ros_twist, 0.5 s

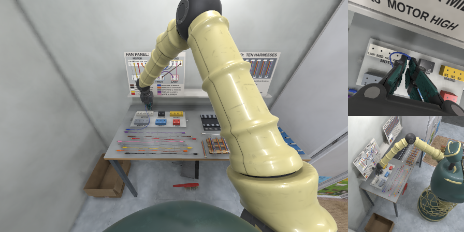R 895 -79 111, 31 -10 -95, -31 -95 0, 8. Base. Head -18 40. Camera 131 -27 638, 73 -24 -64, -31 -95 0

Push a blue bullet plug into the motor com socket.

twist: {linear: {x: 0.001, y: 0.000, z: -0.087}, angular: {x: 0.00, y: -0.01, z: -0.02}}
gripper: {position: 0.005}
cmd_vel: {linear: {x: 0.000, y: 0.000}, angular: {z: 0.000}}
head: {pan: 0.00, tilt: 0.00}
